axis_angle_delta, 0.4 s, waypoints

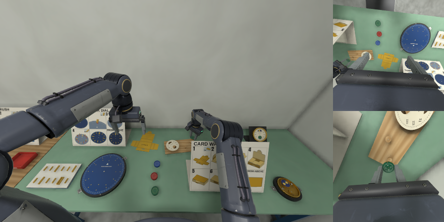R 651 -204 931, 0 0 -100, 75 67 0, 34. L 416 162 1243, 0 0 -100, 0 100 0, 110. Base. Camera 62 1 1621, 80 0 -60, 0 -100 0

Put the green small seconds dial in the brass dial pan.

right position: -3.0 -5.0 7.0; rotation: 0.01 0.04 1.00 4.6; gripper: 0.0
left position: -0.1 -0.1 0.1; rotation: 0.15 -0.99 -0.06 0.1
